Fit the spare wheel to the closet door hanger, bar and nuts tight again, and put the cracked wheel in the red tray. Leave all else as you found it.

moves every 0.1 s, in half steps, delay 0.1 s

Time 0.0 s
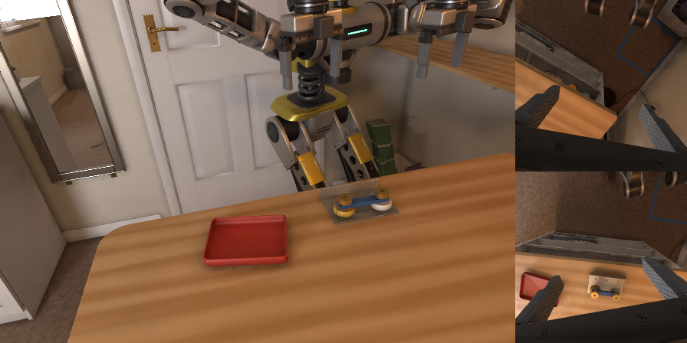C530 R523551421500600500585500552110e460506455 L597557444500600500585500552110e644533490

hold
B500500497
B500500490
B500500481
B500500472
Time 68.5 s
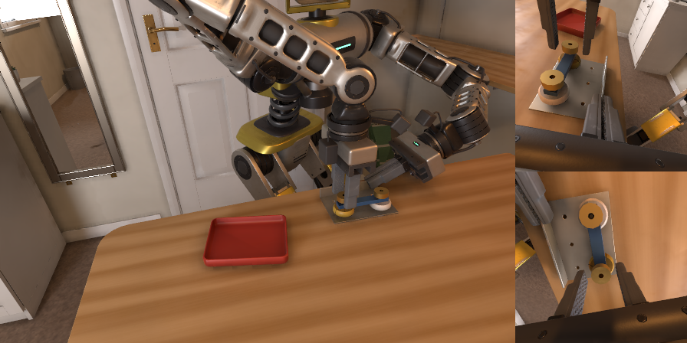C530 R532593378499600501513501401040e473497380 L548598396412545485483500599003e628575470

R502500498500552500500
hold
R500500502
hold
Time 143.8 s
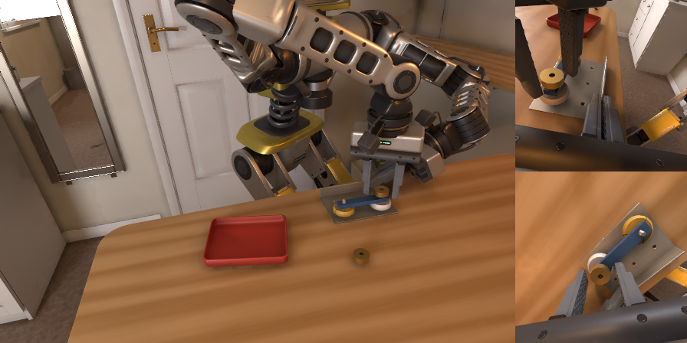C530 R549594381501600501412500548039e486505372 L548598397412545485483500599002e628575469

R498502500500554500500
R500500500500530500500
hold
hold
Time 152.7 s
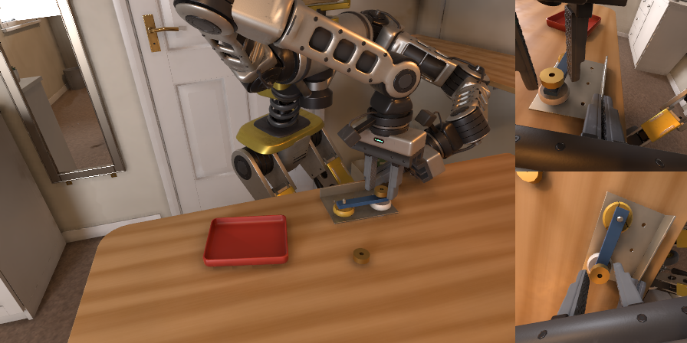C530 R549593381501600502433499574031e485505372 L548598397412545485483500599002e628575470

R500500500500500500496
hold
R500500500500500500496
hold
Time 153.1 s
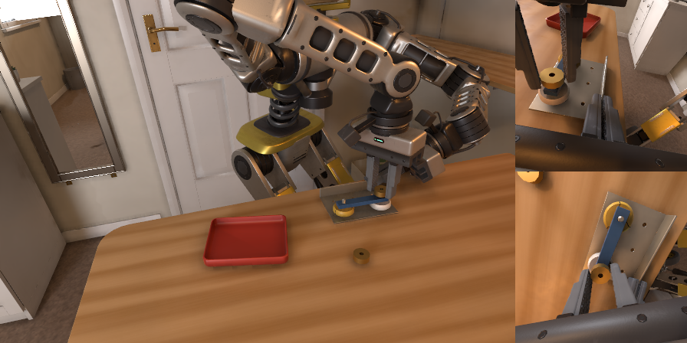C530 R549593381501600501433500575026e486504372 L548598397412545485484500599003e628575470

R500500502500500502496
hold
R500500500502500500496
hold
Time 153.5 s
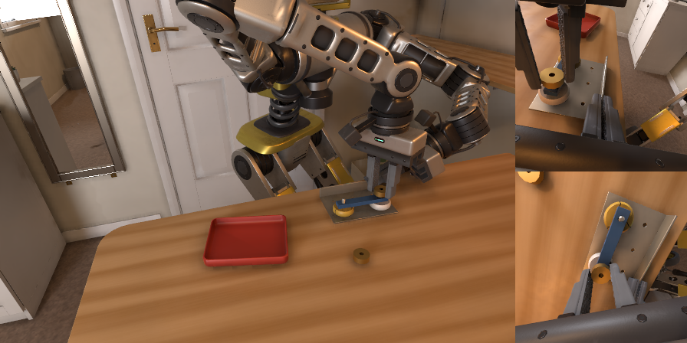C530 R549593381500600501433500575025e486504372 L548598397412545485484500599003e628575470

hold
R500500500500500500500
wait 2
R500500500500490500500
R500500500500474500500
R500500500500464500500
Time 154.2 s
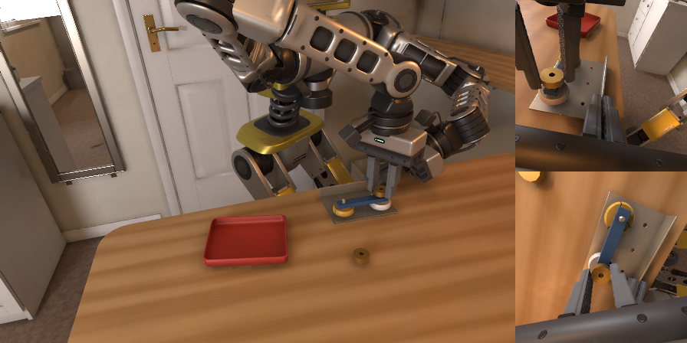C530 R549593381501600501431500573025e486504372 L548598397412545485484500599003e628575469

R500500500500460500500
R500500500500460498500
R500500502500460498500
R500500502498460500500
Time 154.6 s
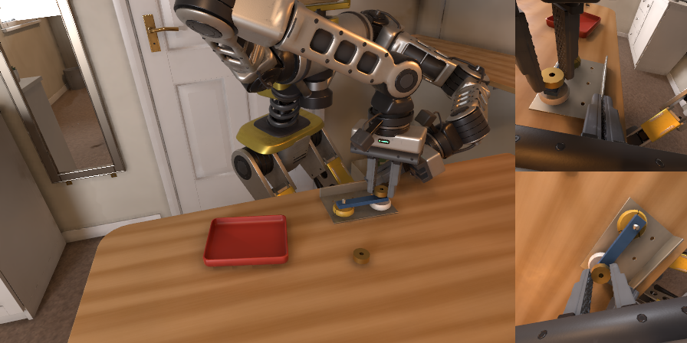C530 R549593381501600502413500550025e485506372 L548598397412545485484500599003e628575469

R500500502498460500500
R500500500500460498500
R500500500502460498500
R500500500500460500500
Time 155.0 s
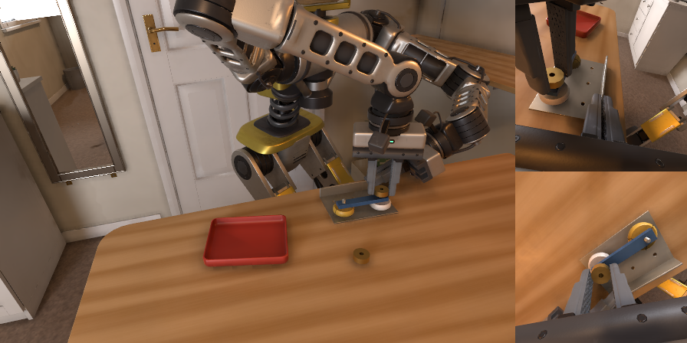C530 R549593381501600501402501520025e485507371 L548598397412545485484500599002e628575470

R500500500498460500500
R500500500500460498500
R500500500500464498500
R500500500500478500500
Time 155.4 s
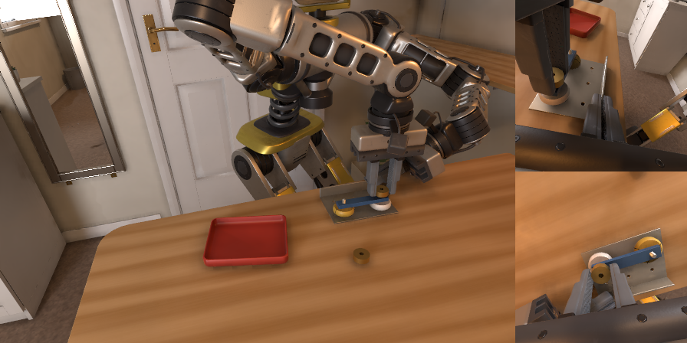C530 R549593381501600501401501489025e484508370 L548598397412545485484500599002e628575470

hold
hold
R500500500500492500500
R500500500500454498500
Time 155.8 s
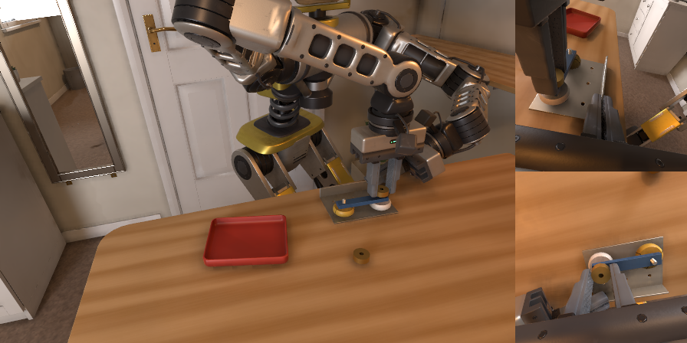C530 R549593381501600501402501480025e484508370 L548598397412545485484500599002e628575470

R500500500500412498500
R500500500498394498500
R502500500498392498500
R502500500500392498500
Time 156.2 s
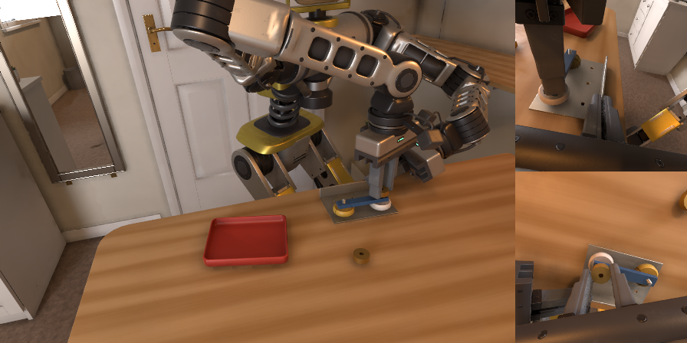C530 R549593381501600501428501431025e483510369 L548598397412545485484500599002e628575470

R502500500500390498500
R500500500500390498500
R500500500500416498500
R500500500500460498500
